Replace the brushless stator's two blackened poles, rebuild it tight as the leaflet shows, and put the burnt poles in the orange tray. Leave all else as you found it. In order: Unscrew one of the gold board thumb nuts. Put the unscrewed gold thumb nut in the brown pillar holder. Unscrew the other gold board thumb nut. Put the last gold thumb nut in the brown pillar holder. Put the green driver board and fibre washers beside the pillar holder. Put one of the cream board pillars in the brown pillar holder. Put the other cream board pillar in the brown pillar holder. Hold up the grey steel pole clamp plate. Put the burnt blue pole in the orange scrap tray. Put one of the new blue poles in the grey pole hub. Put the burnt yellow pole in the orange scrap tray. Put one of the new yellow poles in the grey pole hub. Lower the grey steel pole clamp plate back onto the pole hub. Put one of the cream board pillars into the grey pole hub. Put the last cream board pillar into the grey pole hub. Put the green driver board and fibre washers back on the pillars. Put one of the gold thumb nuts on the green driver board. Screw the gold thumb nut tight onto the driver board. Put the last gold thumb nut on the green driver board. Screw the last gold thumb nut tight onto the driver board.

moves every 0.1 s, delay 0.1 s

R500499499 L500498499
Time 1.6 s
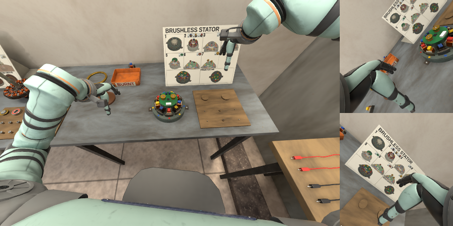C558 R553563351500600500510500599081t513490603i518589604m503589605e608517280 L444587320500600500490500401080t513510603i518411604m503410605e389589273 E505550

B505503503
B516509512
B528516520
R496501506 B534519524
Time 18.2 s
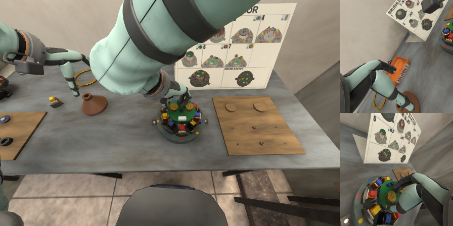C557 R504570303500600500590500543035t512516604i520563605m505563605e535482265 L440556317500600500468500405080t513510603i518411604m503410605e382561272 E503541

hold
Rt500503500i500498500m500497500
Rt500505500i500496500m500495500
R501499498500499500500
Rt500504500i500497500m500495500
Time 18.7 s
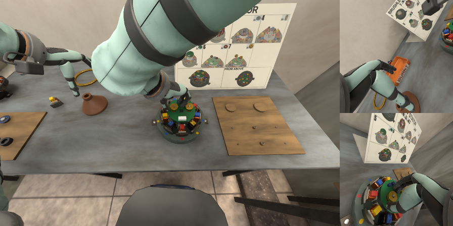C557 R504570304500600500590500543029t512519604i520561605m506560605e535482265 L440556317500600500468500405080t513510603i518411604m503410605e382561272 E503541

R501499499500498500500t500504500i500497500m500495500
R501498499500497500500i500497500m500495500
R501498499500495500500t500499500i500497500m500495500
R501499499501491500500t500498500i500497501m500499500
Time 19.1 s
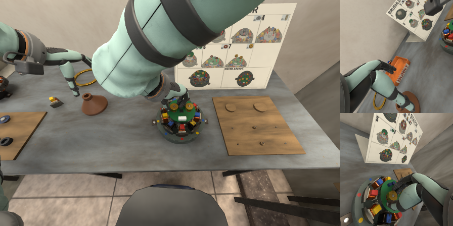C557 R504570303500600499589500546023t512521604i520557605m506556605e536482265 L440556317500600500468500405080t513510603i518411604m503410605e382561272 E503541

R501499499501485501500i500497501
R501498499500478501500i500496500m500501499
R501498499500466500500t501504499i500498499m500497499
R501499499500455500500t501513497i499494498m500493498
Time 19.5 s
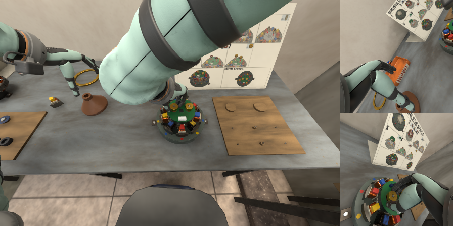C557 R504570303500600500571500570023t512519604i520555606m506555605e544481267 L440556317500600500468500405080t513510603i518411604m503410605e382561272 E503541

R501499499500451500500t502520494i499491497m499489496e553512522
R500498499500450500500t501521494i499489497m499489496
R500498499500449501500
R500499499500450501500i498489496
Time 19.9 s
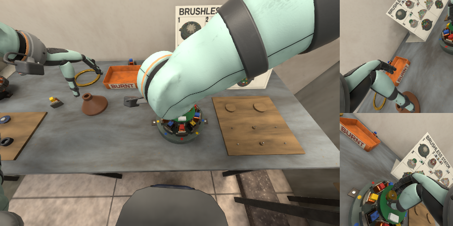C557 R504571304501600500513500599018t513523604i520555605m505553605e562485273 L440556317500600500468500405080t513510603i518411604m503410605e382561272 E503541

R500499498500450501500
R500498498500449500500
R501499498500449500500
R501499498500449500500
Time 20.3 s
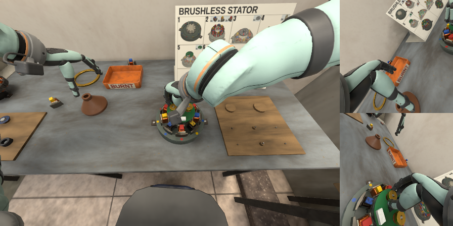C557 R503570303501600500440500580018t512523604i520555605m504553605e587500278 L439556317500600500468500405080t513510603i518411604m503410605e382561271 E503541

R501499498499449501500
R501499498499450501500
R501499498499450500500
R501499498499449500500
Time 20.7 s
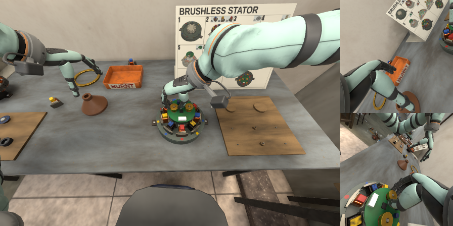C557 R504570304501600501400501506018t512524604i520556605m504553605e595519283 L440556317500600500468500405080t513510603i518411604m503410605e382561271 E503541

R501499497499448501500
R501499497500449501500
R501499497500454500500i498487496m501489495
R501499496500460499500e465531516
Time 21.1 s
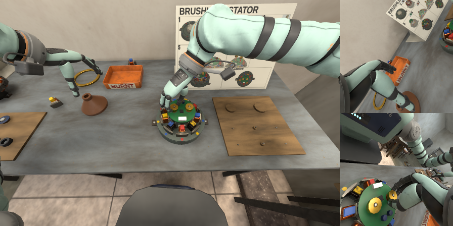C557 R504570303499600500424499435018t511524604i520555605m504553605e584530291 L440556317500600500468500405080t513510603i518411604m503410605e382561271 E503541

R502500498501469500500e468551514
R503501500502485500500t505520493i499490497e481537507
hold
hold
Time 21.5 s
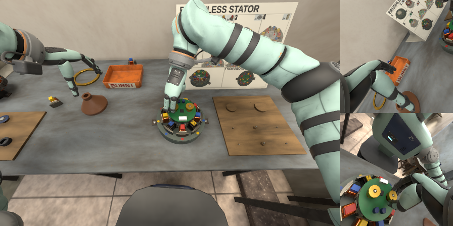C557 R504570303498600501453500412018t510523604i520554605m506553605e577543295 L440556316500600500468500405080t513510603i518411604m503410605e382560271 E503541

hold
Rt506519494m499489495
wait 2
R502499499500500500500
hold
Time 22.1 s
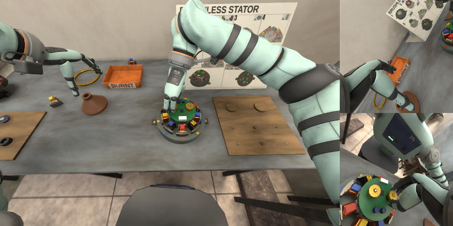C557 R504570303498600500453500412017t511524604i520554605m505553605e576544295 L440556317500600500468500405080t513510603i518411604m503410605e382560272 E503541

R502499499
hold
Rt504512497i499493498m500493497e496504501
Rt501502500i500499500m500499500e493516501
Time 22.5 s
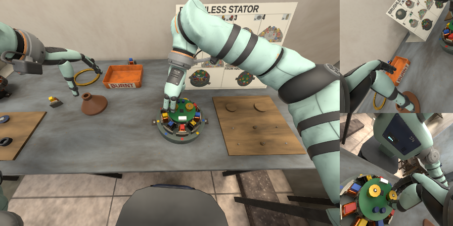C557 R503570303498600500453499412018t511524604i520555605m505553605e576544295 L440556317500600500468500405080t513510603i518411604m503410605e382560272 E503541

R503499500500502498500t500499500i500501500m500501500e492520500
R503499499500504498500t500499500i500502500m500502500e495512500
R502499498501513498500t500498500i500501500
R501499498501532499500t500497500i500502500m500501500
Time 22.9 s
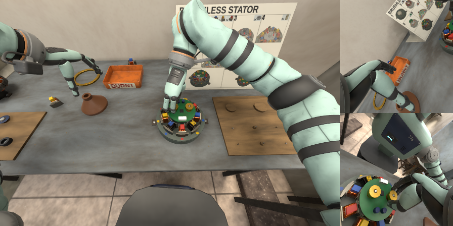C557 R504570303499600500445500416022t511522604i521557605m504556606e576551295 L440556317500600500468500405080t513510603i518411604m503410605e382560272 E503541

R501499498500548499500t501496500i500504500m500505500
R501499499500554500500m501505499e533510488
R500498499500555500500t502498500m501505499
R500498499500555500500i499501500m501502500e527495489
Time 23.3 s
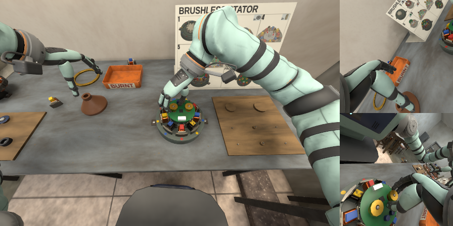C557 R504570303501600500405501468029t511518604i521560605m505560605e585554291 L439556317500600500468500405080t513510603i518411604m503410605e381560272 E503541

R500498499501555501500m500500501
R499498498501555501500m500499500
R499498498500555501500m500499500e501469502
R500498498500555501500
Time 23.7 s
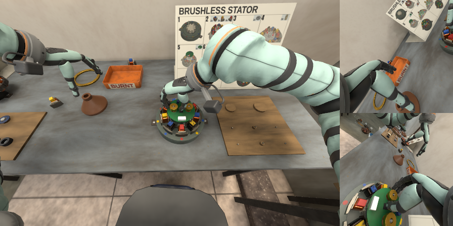C557 R504570303501600499418501558030t512518604i520561605m505561605e594543288 L439556317500600500468500405080t513510603i518411604m503410605e381560272 E503541

R500498499501554500500
R499497499501553500500
R499497498501554500500
R500497498501554500500
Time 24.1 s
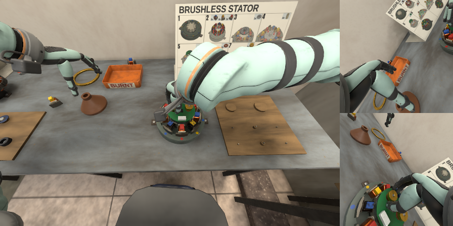C557 R503570303500600499477501597030t512518604i520561605m505561605e586526290 L439555316500600500468500405080t513510603i518411604m503410605e381560271 E503541

R500497499501554499500
R500498498500553499500e440439476
R501499497499552498500e429429454
R502498498500553499500e420437439
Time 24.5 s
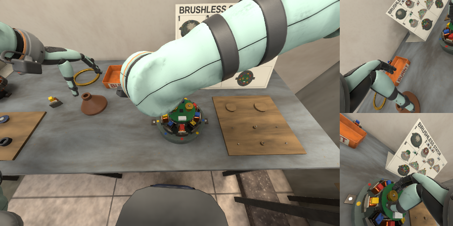C557 R504571302501600498563501578030t513518604i520561605m505561605e553491279 L440556317500600500468500405080t513510603i518411604m503410605e382560271 E503541

R500494500502548500500e430464447
R499494501502527501500e462488473
Re488499493
hold
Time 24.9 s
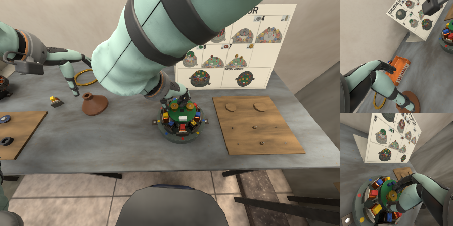C557 R504570304500600500591500542030t513518604i520561605m506561605e536482265 L440556317500600500468500405080t513510603i518411604m503410605e383560272 E503541

hold
hold
hold
R500499498
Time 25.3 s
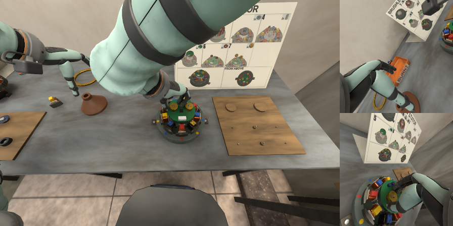C557 R504570303500600500590500543030t513518604i520561605m506561605e535482264 L440556317500600500468500405080t513510603i518411604m503410605e382560272 E503541

R501499498
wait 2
Ri500499500m500499500
Rt500504500i500495500m500495500
R501499499500499500500
R501499499500498500500i500495500m500495500
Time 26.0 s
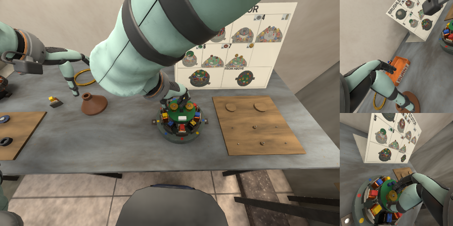C557 R504570303500600500590500543029t513518604i520560605m506560605e535482264 L440556317500600500468500405080t513510603i518411604m503410605e382560272 E503541

R501498499500498500500t500503501i500494500m500495500
R500498499500498500500t500503501i500499500m500495500
R500498498500495500500t500503499i500498499m500498499
R500499498500489500500t501509497i499495498m500496498
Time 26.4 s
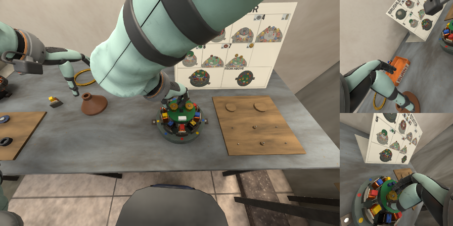C557 R503570303500600500588500547021t513522605i520556606m506555606e536481264 L440556317500600500468500405080t513510603i518411604m503410605e382560272 E503541

R501499499500472500500t501513496i499492498m499494497
R501498499500456500500t501513496i499491498m499493497
R501498499500449501500m500493497
R501498499500447501500e559514523
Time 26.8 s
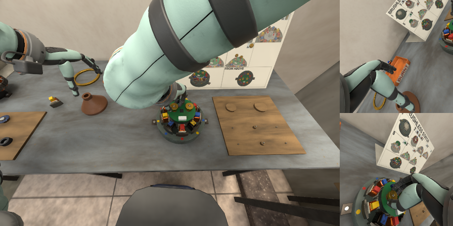C557 R504570303501600499555500583019t513524604i520555606m505555605e551481268 L440556317500600500468500405080t513510603i518411604m503410605e382560272 E503541

R501498499500446501500i499492497
R500498499500447501500t500512496m500493497
R500498498500448501500
R500498498500447500500
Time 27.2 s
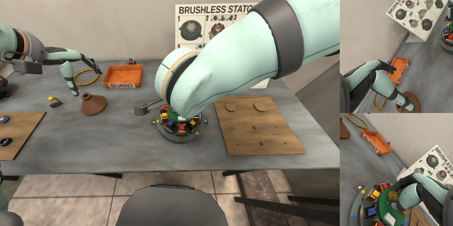C557 R503570303501600499486501599019t513523604i520555605m505555605e571489275 L439556317500600500468500405080t513510603i518411604m503410605e381560271 E503541

R501498498500448500500
R501498498500449501500
R501499499500449501500
R500499499500449501500
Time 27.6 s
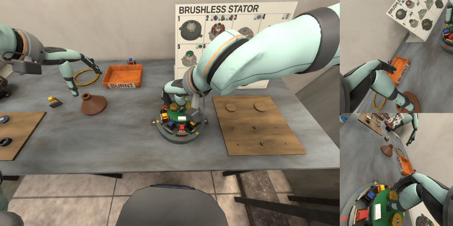C557 R503570303501600500420501560019t512524604i520555605m505555605e592505278 L439556316500600500468500405080t513510603i518411604m503410605e381560271 E503541

R500498499500448500500
R501499499500447500500t503513496
R501499498500446501500
R500498498500447500500e470523520
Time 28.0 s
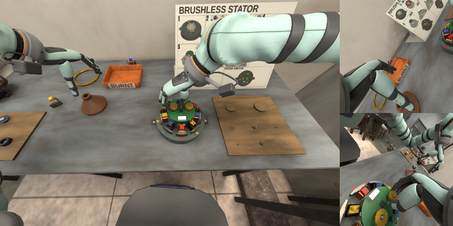C557 R503570303501600500401501485019t512524604i520555605m505555605e594522285 L439556316500600500468500405080t513510603i518411604m503410605e381560271 E503541

R500498498500457500500
R501499498500470500500
R501499497500477500500e481509508
R501498497500479499500e479527510
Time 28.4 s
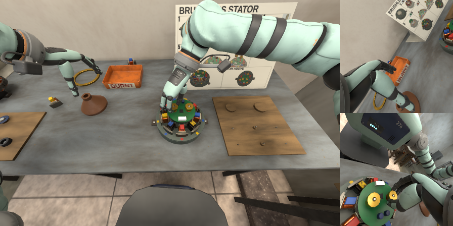C557 R503570303499600500430499428019t514523604i520555605m505554605e584529291 L440556316500600500468500405080t513510603i518411604m503410605e382560271 E503541

R500498496500480498500e471562511
R501499498501489499500e475559506
Rt501515496i499496499m500495498
R501499498501500499500
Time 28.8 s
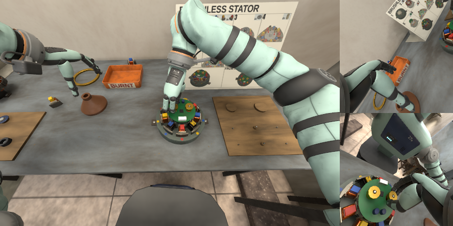C557 R503570303499600500452499413019t514523604i520554605m505554605e574549295 L440556316500600500468500405080t513510603i518411604m503410605e382560271 E503541

hold
Rt500512497m500495498
Rt500505499i500498499m500498499
R501499499501501500500t500499500i500500499m500501500
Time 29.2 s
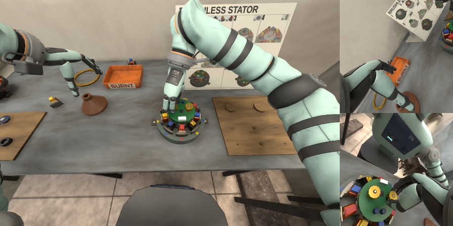C557 R503570303500600500452500412019t513523604i520554605m505554605e574549295 L440556317500600500468500405080t513510603i518411604m503410605e382560271 E503541

R501499499501503500500t500499500i500501500
R501499499500506500500t500498500i500502500m500502500
R501499499500522500500t500498500i500502501m500502500
R502499498500542500500t500497500i500503500m500503500e527516492
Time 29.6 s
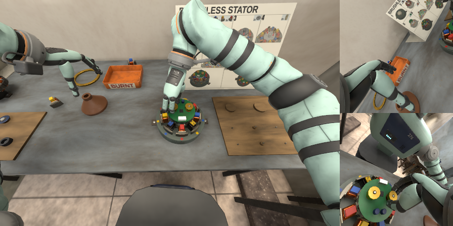C557 R503570303500600500443500418023t513520604i520556605m505556605e577551294 L440556317500600500468500405080t513510603i518411604m503410605e382561272 E503541

R502498498500552500500
R501498499500554501500t500499500i500502500m500503500
R501498499500554501500i500502500e529498488
R501498499500554501500
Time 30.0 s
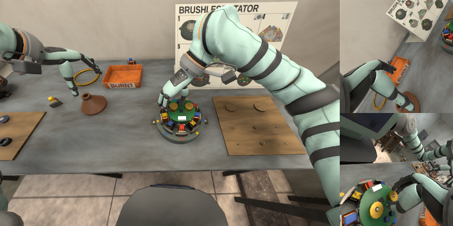C557 R503570303501600500404501471028t513518604i520558605m505558605e588553290 L439555316500600500468500405080t513510603i518411604m503410605e381560271 E503541

R500499499501554501500e516481494
R500498498501554500500t500500501i500501501m500501501
R500498498500554500500
R500498499500554501500e482460507
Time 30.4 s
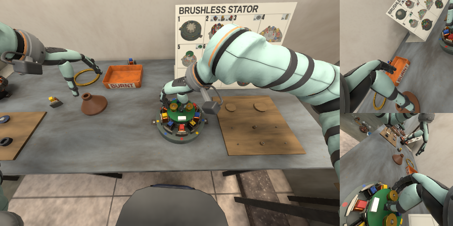C557 R503570303502600500420501560030t513518604i520560605m505560605e593539289 L439556317500600500468500405080t513510603i518411604m503410605e381560272 E503541

R500498499501554501500
R500498499501554500500
R500497499500554500500
R500497498500554500500
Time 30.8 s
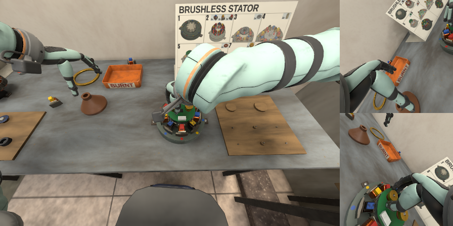C557 R503570303500600499489501599030t513518605i520560606m505561606e577516290 L439555316500600500468500405080t513510603i518411604m503410605e381560271 E503541

R500498498500554499500e441442482
R501499497499554498500e430429460
R502498498499555498500e419429441
R501495500501554499500e420454440
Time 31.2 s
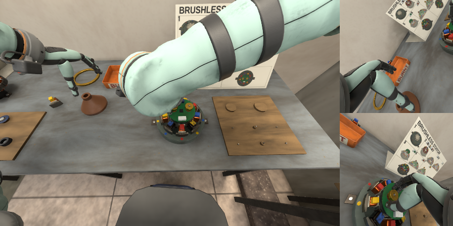C557 R504571302501600498566501575030t513518605i520560606m505561606e547487274 L440556317500600500468500405080t513510603i518411604m503410605e382560271 E503541

R499494500502536501500e448482462
R500497500501514501500
hold
hold
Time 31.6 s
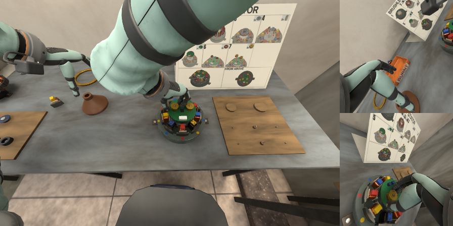C557 R504570303500600500592500540030t513518605i520560606m505561606e535482264 L440556317500600500468500405080t513510603i518411604m503410605e382560272 E503541

R500498498500499500500t500503500i500497500m500498500
Rt500506500i500493500m500495500
R500499498500499500500t500506500
R501499499500498500500t500506500i500493500m500494500
